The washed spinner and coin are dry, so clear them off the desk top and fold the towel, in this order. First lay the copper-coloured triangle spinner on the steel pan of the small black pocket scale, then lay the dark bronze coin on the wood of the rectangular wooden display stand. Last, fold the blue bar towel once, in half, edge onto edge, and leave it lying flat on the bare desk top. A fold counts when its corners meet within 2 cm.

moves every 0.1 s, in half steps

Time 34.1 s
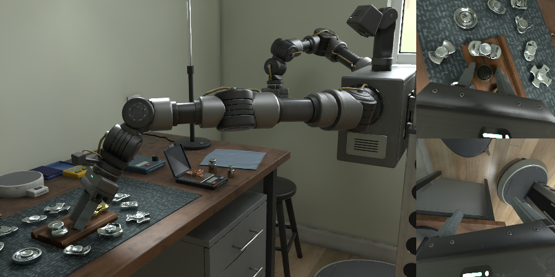C515 R569606704497598480599500487110e626529745 L422618487449581471451500587045e517559521

hold
hold
hold
R494500495500502500497 L503486500
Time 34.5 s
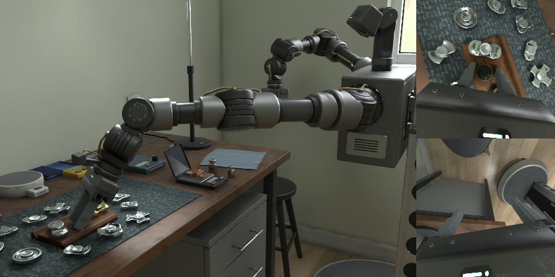C515 R569606704497598480599500487110e626529745 L422618487449581471451500587045e518559520

R485500486500506500500 L508470504
R474500477499510498494 L523446515
R467500472497512500490 L541434527502502499500
R462502468497512500500 L555440542500510497500
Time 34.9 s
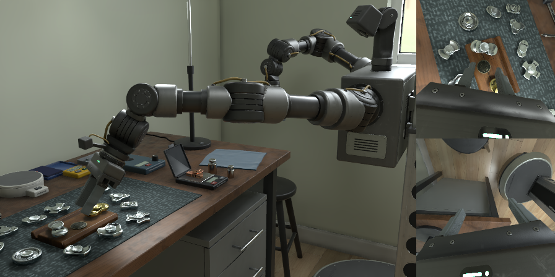C515 R564606699497598479598499480097e622530742 L427608491449581471452500588045e522552513

R462502468497512500494 L560458553500522493497
R460502467497512500500 L562476566497532490500
R460502467497514500495 L564486572498536487500
R460502467497514500500 L567488577498540487497
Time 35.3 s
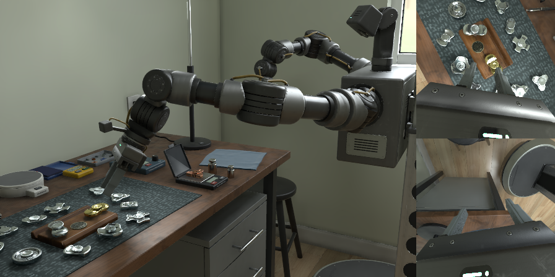C515 R556607693496597478596498472086e615531738 L439603503449584480471504595041e531550501

R462500468499514498495 L570486578498540487500
R462500468499512498500 L571486579498542487500
R462500468498514501494 L571486579500540486497e519492482
R461502469498514501500 L571488579498540484500e518478487
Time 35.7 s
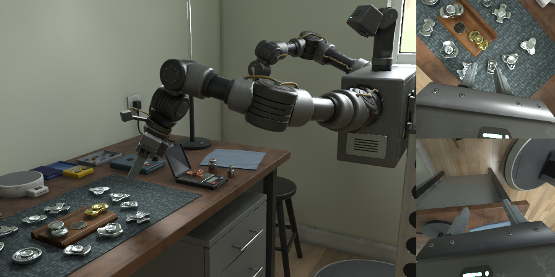C515 R549607687494597477593497463075e608532732 L452600518452587492497507600038e536551495

R461502469497514500495 L573486581497540485500e517466493
R462502468497512500500 L573488581497542485500e515462497
R462502468497512500495 L570490580498542484497e513462501
R462500468498514501500 L565490581500540486500e504462509
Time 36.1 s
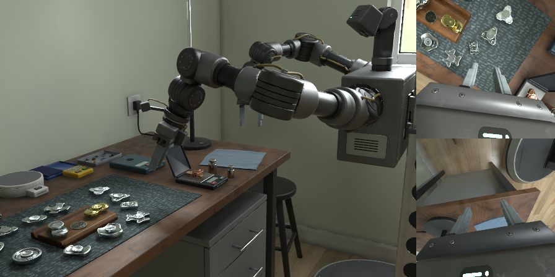C515 R541607681493597476589495456065e602533726 L465598533459591503525508597035e539544494

R460502467497514500494 L563490585498540487500
R460502467497514500500 L558492589498540487500
R461502469499514498495 L551494592497542485497
R462500468500514500500 L544496596498542484500
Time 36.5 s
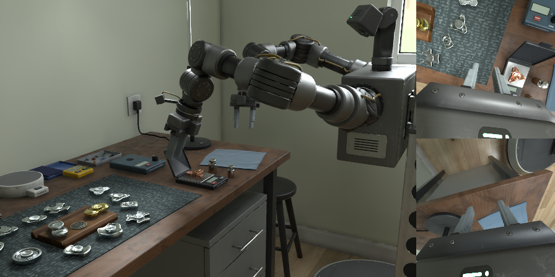C515 R534608674492597476585494447054e596534719 L476596550468594510550508587032e538539497

R462500468498512501495 L541498599498542484500
R461502469497512500500 L536500602498540487500e473458559
R461502469497514500494 L532500603498540487500e472458564
R460502467497514500500 L530500604498540487500e471460570
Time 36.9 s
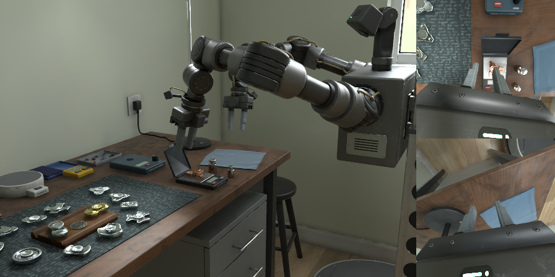C515 R526608668490596475580493440043e591536711 L482596569480597515571504570032e533531508

R461500469497514500495 L529500602500540486496e471468573
R460500467497512500500 L530500604498542487500
R462502468497514500494 L529500602498542487500
R462504468498514501500 L530500601498540487497
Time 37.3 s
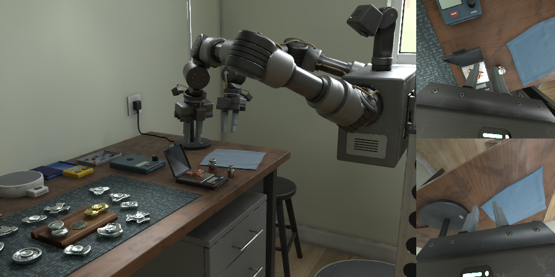C515 R518608662489596474574491433032e586537701 L488596589493598517587498548027e527525523

R463506470498514501493 L529502599498538487497
R463512470499516498500 L528510591499540488500
R466516473499516498500 L524520581499538488500
R471522477 L518542563500528490500
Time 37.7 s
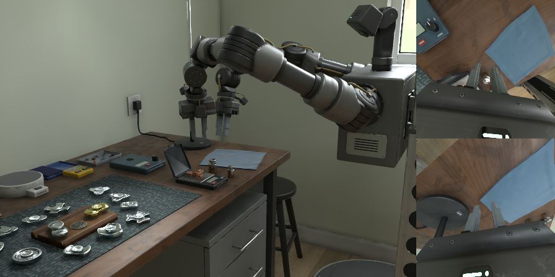C515 R512611657487596475567490426025e582540691 L493599606505599516596491525025e522523540

R479524481498504501500 L514560547501516494500e480522544
R485530486 L510578527
R489532491 L505582514500502500500
R494528495 L502574503
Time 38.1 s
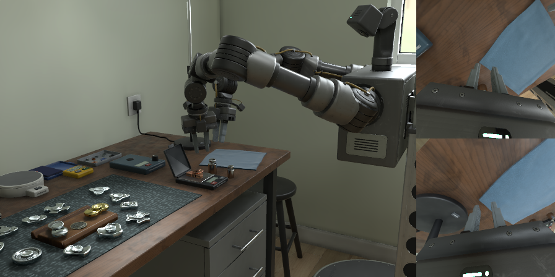C515 R509615654486596474566489426025e580545686 L495612611508599516597489520025e518529546

R497522495 L500554500
R499512498 L500528500
L501510502
hold
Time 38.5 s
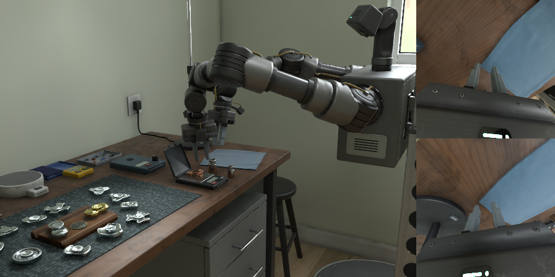C515 R508619654486596474566489426025e580547686 L494619611507598516597489520025e516533546

hold
hold
R503506500 L500504500
R503512500500502500500 L502512499
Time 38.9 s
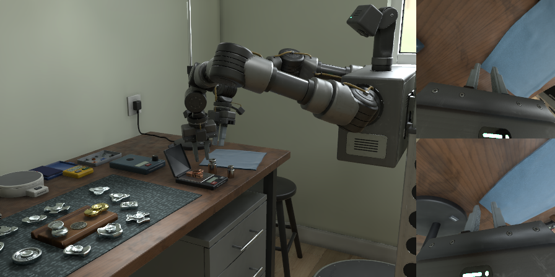C515 R509619654486596474566489426025e580547686 L494619611507598516597490520025e516533546

R503520500 L502520499
R500522500 L502522499
R500518500 L500520500
R500512500 L500514500
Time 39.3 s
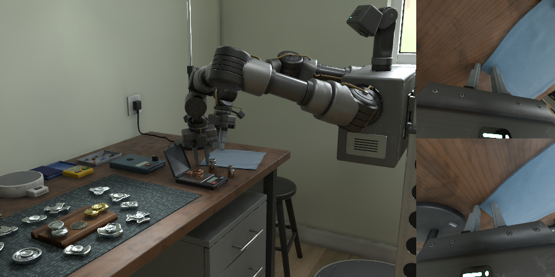C515 R509623654486596474566489425025e579549687 L495623611507598516597489520025e515535546

hold
R500504500500500500492 L500504500500500500492
hold
R500504497 L501504502
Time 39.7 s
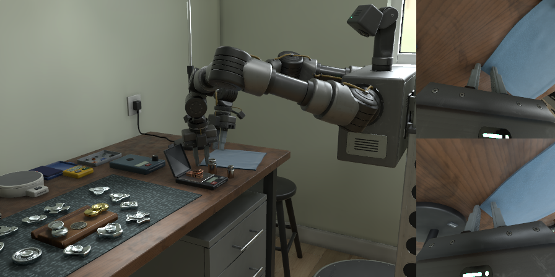C515 R509623654486596474566490425018e579550687 L495623611507599516597490520017e515536546

L502504503
R500504497500500500493 L503504505500500500493
R499504496
R499504496500500500496 L502504503500500500496
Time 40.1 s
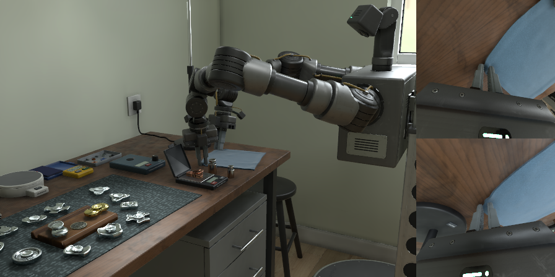C515 R509623653486596474566489425005e579550687 L495623612507599516597490521005e515536547

L502504503
R499504496500500500497 L502504503500500500497
hold
hold
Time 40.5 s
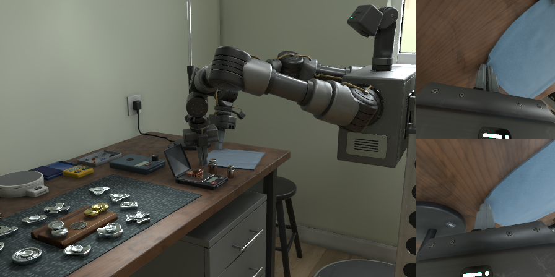C515 R509623653486596474566490425000e579550687 L495623612507599516597490521003e515536547

hold
R500500497
R499492498500500500518
R496484505
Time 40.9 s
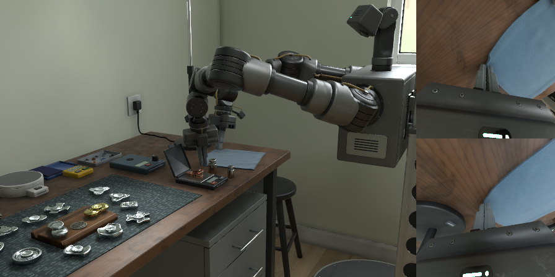C515 R509622652486596474566490425008e579549687 L495623612507599516597490521003e515536547

R494478512500500500527
R492480516
R494486512
hold
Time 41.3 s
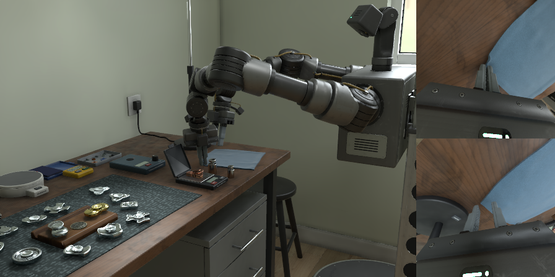C515 R508619655486596474566490425027e579547685 L495623612507599516597490521003e515536547

hold
R498500501
hold
hold
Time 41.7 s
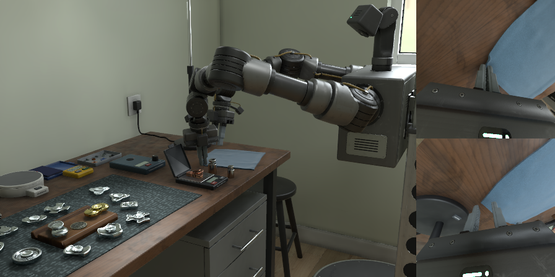C515 R507618655486596474566490425027e579547685 L495623612507599516597490521003e515536547

hold
R499506498500498500500
R500512497
R501520494
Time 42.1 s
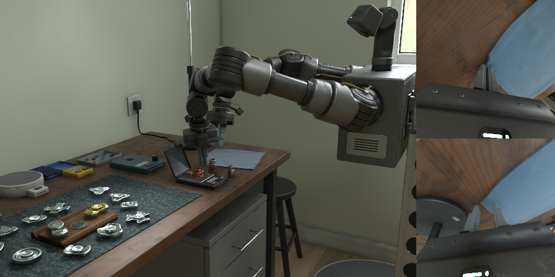C515 R507620654486596474566490426027e579548685 L495623612507599516597490521003e515536547

R500524497500498500500
R500522497
R499516498
hold
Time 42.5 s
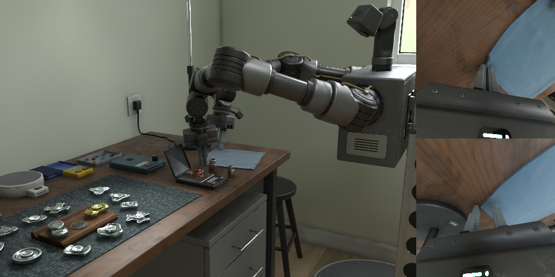C515 R507623654486596474567490426027e579550685 L495623612507599516597490521003e515536547

R500506500500500500493
hold
R500506497499500498492
R502504496499500498495
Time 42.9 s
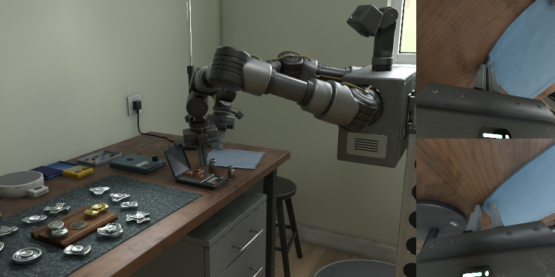C515 R507623654486596474567490426020e579550685 L495623612507599516597490521003e515536547

R501506494499500498492
R502504496
R502506496500500500496
hold
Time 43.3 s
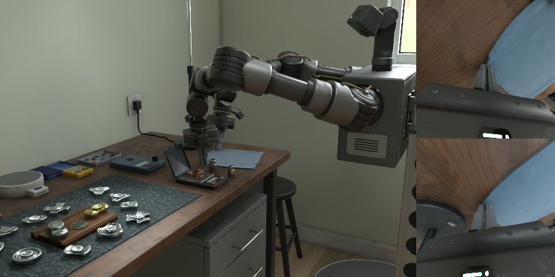C515 R508623653486596474567489427006e579550685 L495623612507599516597490521003e515536547

R500506497502500499497
R501506494
hold
R500506497500500500500
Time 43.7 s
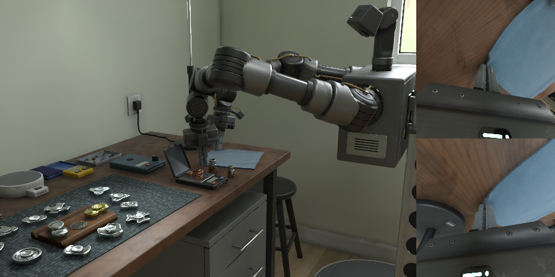C515 R508623653487596474567490426003e579550684 L495623612507599516597490521003e515536547

hold
hold
R503498498500494500500 L503496500500506500500
R505486497500488500500 L504484499501514502500
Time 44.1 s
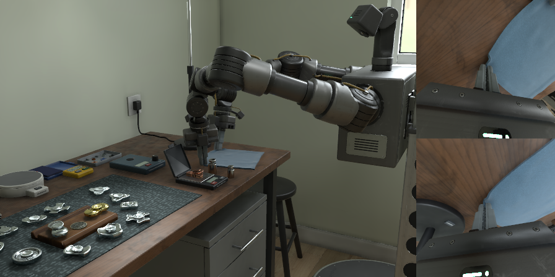C515 R508623652487596474569490428003e579549685 L496623612507599516598490518003e515535547

R509472496501478502500 L510470497504522502500
R518458494502470503500 L519456496504530502500
R529450492502464503500 L531450492505536504500
R539448489502462503500 L539448489505538504500
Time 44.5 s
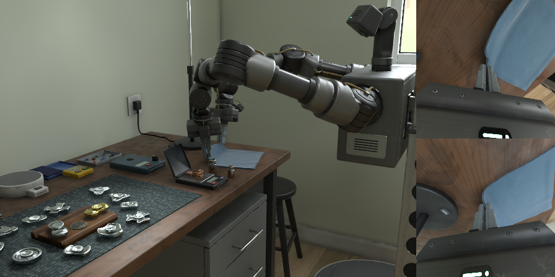C515 R512615651490596473582492443003e580543685 L500615611508598517600492498003e517531544

R548454488501460502500 L550454487505538504500e521466470
R556462485502458503500 L556462485504540502500e521470470
R562470483502458503500 L564472483506542501500e519478464
R568478481500460503500 L568480481506540501500
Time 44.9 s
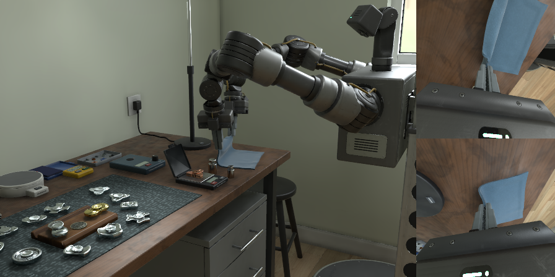C515 R523608648495596473594495467003e584535691 L511608608511598518596495472003e521526538

R568490478500460503500 L569490480506540501500
R568500481500460503500 L568500481506540501500
R565512481500460503500 L566512482507540500500
R560520484500460503500 L562520483507540500500
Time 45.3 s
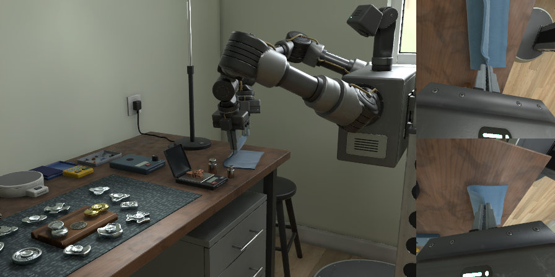C515 R536608644500596472600498493003e588531698 L524608604514597519585498447003e523526531

R556530485500460503500 L556530485507540500500
R547538486500462503500 L547536486506538498500
R537546490501468502500 L537544490504532499500e490520497
R527546493501476502500 L529544492503522498500e491520501
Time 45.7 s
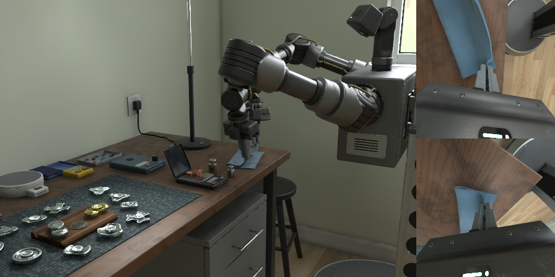C515 R544616642505596473599499516003e588533701 L532616602519596518570500429003e522530529

R517538496500486500500 L518538494502514499500e491518504
R510528497498492501500 L510528497502508499500e492516503
R504516499 L504516499
hold
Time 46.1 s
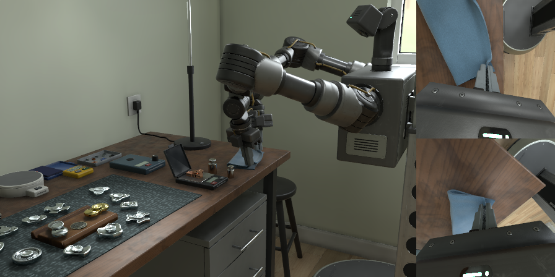C515 R546621641506596473598500521003e587536702 L534621601521596518567500426003e521533530

hold
hold
R500498500500500500511 L500498500500500500511
hold
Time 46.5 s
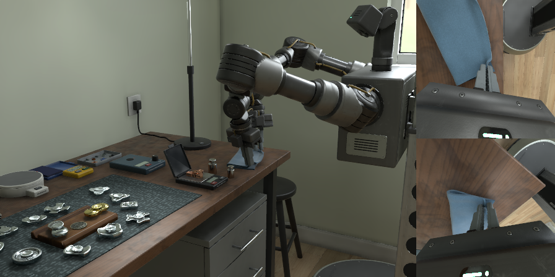C515 R546621641506596473598500521014e587536702 L534620601521596518567500426003e521533529

R503496500 L502498499
R506496501 L502498496
R512496503 L507496490
R521496505 L516496484
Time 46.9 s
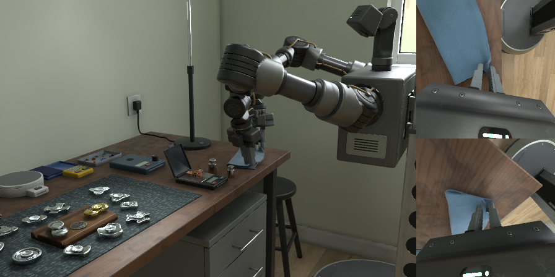C515 R548620642506596473598500521014e587536703 L535620600521596518567500426014e521533528

R526500509 L519500479
R527504507 L519504479
R522510507 L514510482
R515512504 L511512487
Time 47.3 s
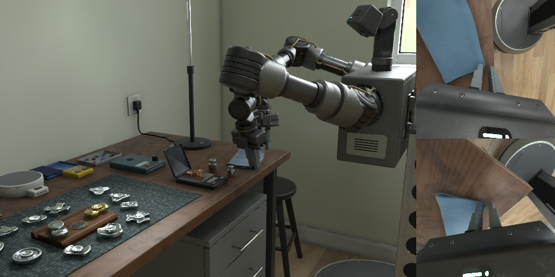C515 R552621643505596473598500521014e589536707 L538621596521596518567500426014e522534525

Le495518493
R506502501
R503486500 L500486500
R501466502502498499512 L499466498500500500512
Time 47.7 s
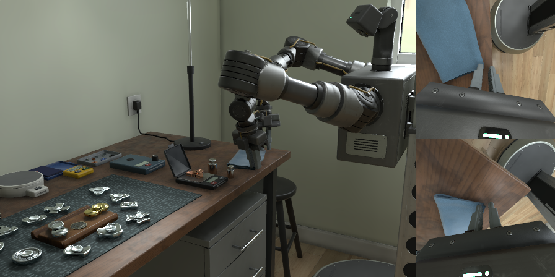C515 R553620643506596473598500521014e589536707 L538620596521596518567500426014e522536523

R506438508 L497436492
R510416515500500500518 L492416486500500500524
R516404526 L484404474
R519404533500500500512 L481404470500502500513
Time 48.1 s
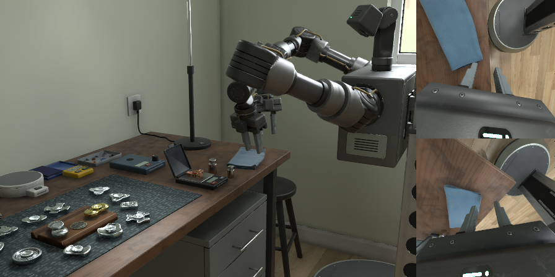C515 R554607646506596473598500521038e594527709 L537607593521596519567500426038e527530518

R518420532 L482420471
R516442523 L488442477
R509468513 L492470486
L497488495
